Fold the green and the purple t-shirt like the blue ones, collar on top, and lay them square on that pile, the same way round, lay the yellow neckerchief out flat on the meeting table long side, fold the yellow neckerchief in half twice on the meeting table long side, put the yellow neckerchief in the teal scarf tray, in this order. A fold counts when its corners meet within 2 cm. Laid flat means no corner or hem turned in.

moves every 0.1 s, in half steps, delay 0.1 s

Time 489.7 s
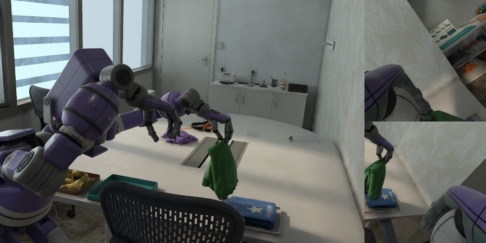C515 R494574502518598510586479547027t515526624i521568625m504567625r487569622e428585447 L551607605533594491410534525000t516465625i520450626m508451626r487453622e464602663

hold
hold
hold
hold
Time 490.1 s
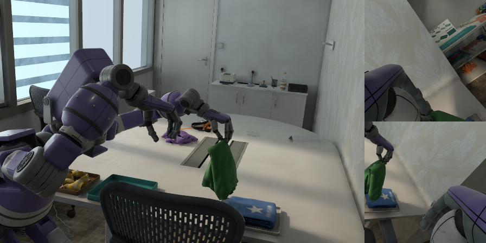C515 R494574502518598510586479547027t515526624i521568625m504567625r487569622e428585447 L551607605533594491410534525000t516465625i520450626m508451626r487453622e464602663

hold
hold
hold
hold
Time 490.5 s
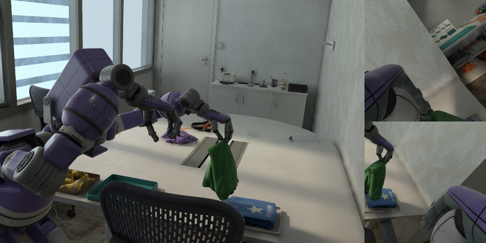C515 R494574502518598510586479547027t515526624i521568625m504567625r487569622e428585447 L552607605533594491410534525000t516465625i520450626m508451626r487453622e464602663

hold
hold
hold
hold
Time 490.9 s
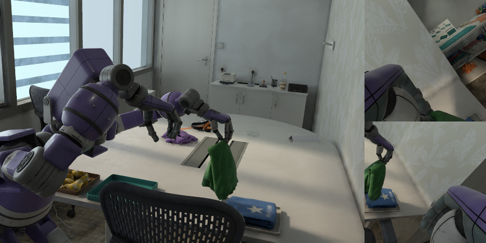C515 R494574502518598510586479547027t515526624i521568625m504567625r487569622e428585447 L551607605533594491410534525000t516465625i520450626m508451626r487453622e464602663

hold
hold
hold
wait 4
L501508506
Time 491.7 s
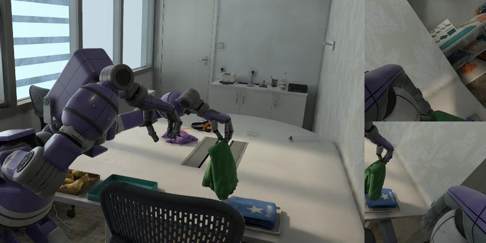C515 R494574502518598510586479547027t515526624i521568625m504567625r487569622e428585447 L551607605533594491410534525000t516465625i520450626m508451626r487453622e464602663

L502518511
L504526518
L505532523
L506536526
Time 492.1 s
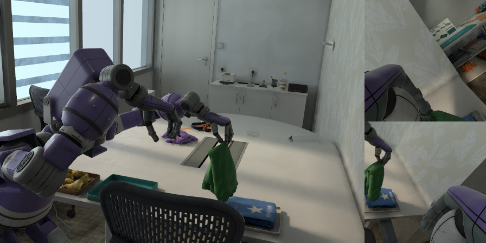C515 R494574502518598510586479547027t515526624i521568625m504567625r487569622e428585447 L552612608533594491409534525000t516465625i520450626m508451626r487453622e462602664

L503536527
L503534527
L504534525
L503528520
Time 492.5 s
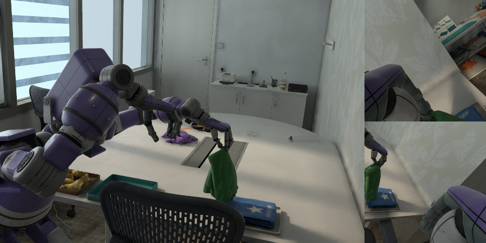C515 R494574502518598510586479547027t515526624i521568625m504567625r487569622e428585447 L553620613533594491410534525000t516465625i520450626m508451626r487453622e457601667

L501520513
L501510506
hold
hold
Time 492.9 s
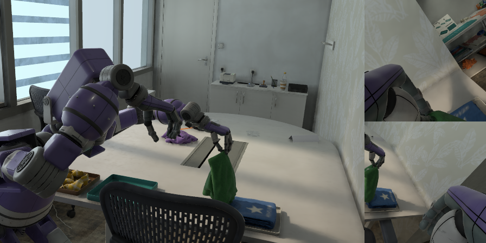C515 R494574502518598510586479547027t515526624i521568625m504567625r487569622e428585447 L554623616533594491410534525000t516465625i520450626m508451626r487453622e455601668

hold
hold
hold
hold
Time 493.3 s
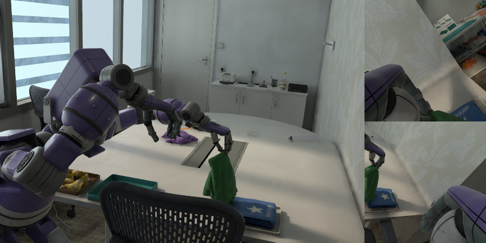C515 R494574502518598510586479547027t515526624i521568625m504567625r487569622e428585447 L554623616533594491409534525000t516465625i520450626m508451626r487453622e455601668

hold
hold
hold
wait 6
L493510503
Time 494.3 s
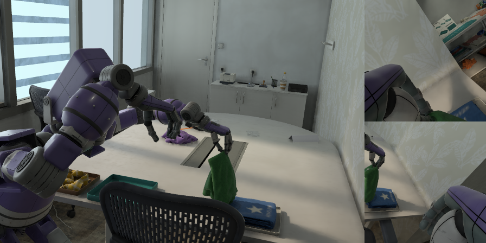C515 R494574502518598510586479547027t515526624i521568625m504567625r487569622e428585447 L554623616533594491410534525000t516465625i520450626m508451626r487453622e455601668

L488518504
L492522501
L498522499
L511522495
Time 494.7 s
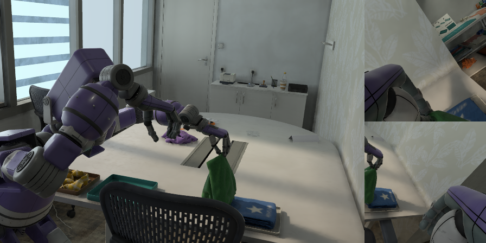C515 R493574502518598510586479547027t515526624i521568625m504567625r487569622e428585447 L552627616533594491410534525000t516465625i520450626m508451626r487453622e453601669

L525520493
L536518491
L541516490
L541514490
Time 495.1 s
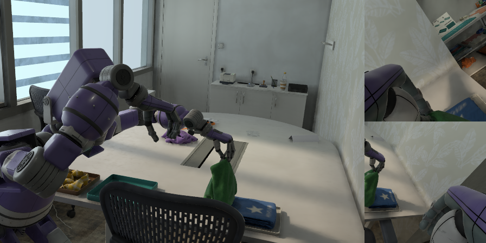C515 R494574502518598510586479547027t515526624i521568625m504567625r487569622e428585447 L558632614533594491409534525000t516465625i520450626m508451626r487453622e457602667

L541514490
L539516491
L536518491
L533520491500500497500
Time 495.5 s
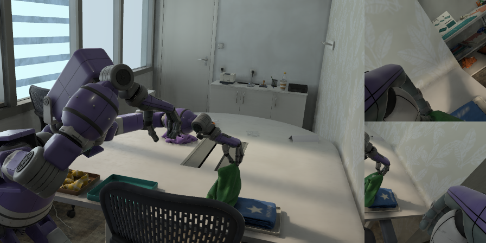C515 R494574502518598510586479547027t515526624i521568625m504567625r487569622e427585447 L566634612533594491409534525000t516465625i520450626m508451626r487453622e465606662

L533522491
L530522492
L530522492500500497500
L529520494
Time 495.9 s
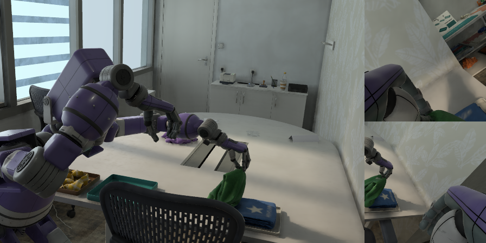C515 R494574502518598510586479547027t515526624i521568625m504567625r487569622e427585447 L574640610534594491410535525000t516465625i520450626m508451626r487453622e470609658

L529522494e520504482
L529522494500498497500e521508481
L529522494e518510481
L523520495
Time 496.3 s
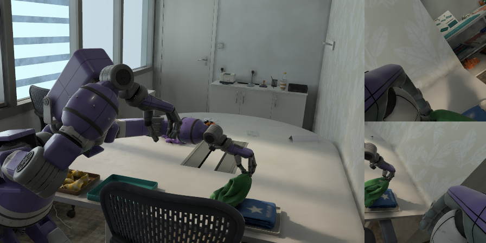C515 R494574502518598510586479547027t515526624i521568625m504567625r487569622e428585447 L580645609535593490410537525000t516465625i520450626m508451626r487453622e474611654

L515512496
L508506496
hold
hold
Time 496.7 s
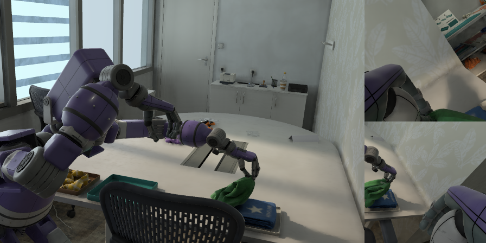C515 R494574502518598510586479547027t515526624i521568625m504567625r487569622e428585447 L583647608535593490410537524000t516465625i520450626m508451626r487453622e477613651

hold
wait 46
L506506499500500497500
L512510496
L519516494498500496500
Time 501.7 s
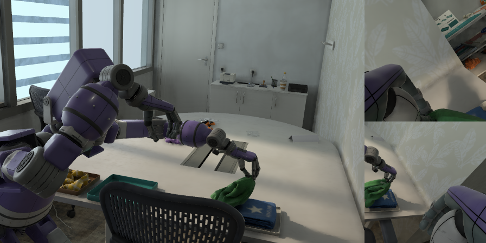C515 R494574502518598510586479547027t515526624i521568625m504567625r487569622e428585447 L584647608536593490411538524000t516465625i520450626m508451626r487453622e477613651

L522522493499498494500
L521524495499498494500
L521522495499498494500
L521522495499498494500
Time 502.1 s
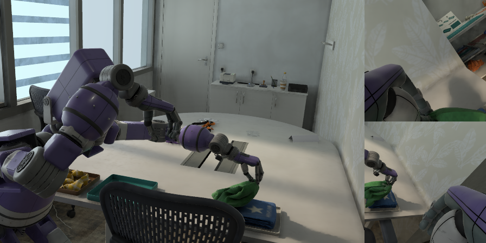C515 R494574502518598510586479547027t515526624i521568625m504567625r487569622e428585447 L588651607539592490412540524000t516464625i520450626m508451626r487453622e480615648

L521524495499498494500
L521524495499498494500
L522524493499498494500
L520524492499498494500
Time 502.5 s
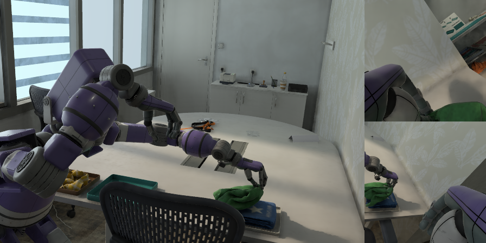C515 R494574502518598510586479547027t515526624i521568625m504567625r487569622e428585447 L593657605543590490413544522000t516464625i520450626m508451626r487453622e482619644

L519524494499498494500
L519524494499498494500
L520524497499498494500
L520524497497496493500
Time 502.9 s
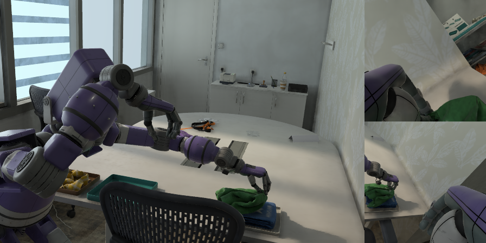C515 R494574502518598510586479547027t515526624i521568625m504567625r487569622e428585447 L598662604547588489414548520000t516464625i520450626m508451626r487453622e485622639

L518524496499496492500
L518526496499498492500
L519528494499498492500
L519526494500496493500
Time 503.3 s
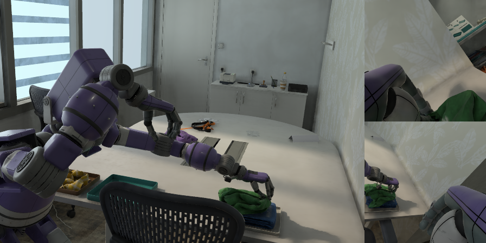C515 R494574502518598510586479547027t515526624i521568625m504567625r487569622e428585447 L601667603551586489416552518000t516464625i520450626m508451626r487453622e487627633

L518526496500496493500
L515524496499498494500
L512516496498498496500
L508508499500498497500
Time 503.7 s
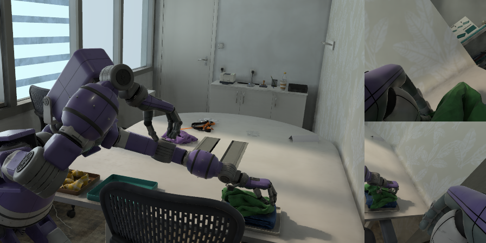C515 R494574502518598510586479547027t515526624i521568625m504567625r487569622e428585447 L605673602555583490419556516000t516464625i520449626m508451626r487453622e488631626

hold
hold
hold
L493488503500500503500
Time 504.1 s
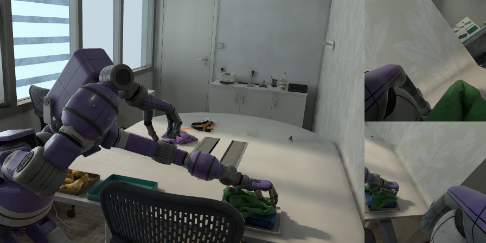C515 R494574502518598510586479547027t515526624i521568625m504567625r487569622e428585447 L606674601556582490419557515000t516464625i520449626m508451626r487453622e489631624

L487472505501502506500
L481456509501502508500
L474448509502504511500
L469444510502504511500
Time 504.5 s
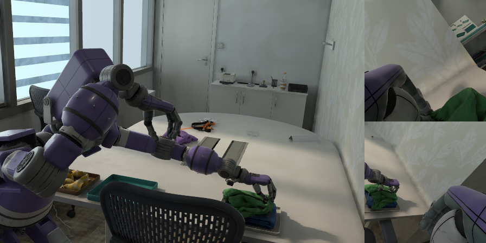C515 R494574502518598510586479547027t515526624i521568625m504567625r487569622e428585447 L603667603552585490417553516000t516464625i520450626m508451626r487453622e488628630

L469446510502504511500
L469446510500504510500
L468446511501504508500
L466446513501502506500
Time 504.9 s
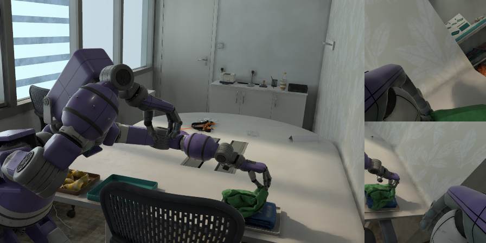C515 R494574502518598510586479547027t515526624i521568625m504567625r487569622e428585447 L596655605546588490414547519000t516464625i520450626m508451626r487453622e484621640

L465444515501502506500e479466537
L464446516501504506500
L464446516501504506500
L464446516501502506500
